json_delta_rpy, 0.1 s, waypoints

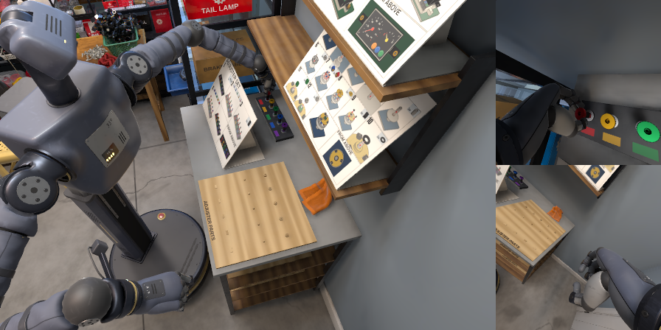R 441 -300 352, 0 0 -100, 76 65 0, 11, tips 17 28 107, 17 66 108, 6 43 74, -10 40 66, -21 39 60. L 383 744 69, -4 -14 -99, -26 -96 14, 19, tips 16 -30 124, 24 -64 125, 6 -65 125, -10 -40 63, -21 -39 57. Base. Camera 661 -401 1082, -19 55 -81, 95 31 -1

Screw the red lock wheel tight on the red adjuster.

{"right": {"position": {"x": 0.7, "y": 0.4, "z": -0.4}, "thumb": {"thumb_x": 0.0, "thumb_y": 0.1, "thumb_z": 0.0}, "index": {"index_x": -0.2, "index_y": -0.1, "index_z": -0.1}, "middle": {"middle_x": 0.0, "middle_y": 0.1, "middle_z": -0.8}, "ring": {"ring_x": -0.1, "ring_y": -0.1, "ring_z": 0.0}, "little": {"little_x": -0.4, "little_y": 0.0, "little_z": -0.7}}, "left": {"position": {"x": 0.3, "y": -0.7, "z": 0.7}, "rotation": {"roll": 0.0, "pitch": -0.2, "yaw": -27.4}, "grip": 0.05, "thumb": {"thumb_x": 0.0, "thumb_y": -12.4, "thumb_z": -3.5}, "index": {"index_x": -0.9, "index_y": 6.6, "index_z": -1.7}, "middle": {"middle_x": -0.2, "middle_y": 8.1, "middle_z": -2.9}, "ring": {"ring_x": 0.0, "ring_y": 0.0, "ring_z": -4.0}, "little": {"little_x": 0.5, "little_y": -1.0, "little_z": -2.3}}}
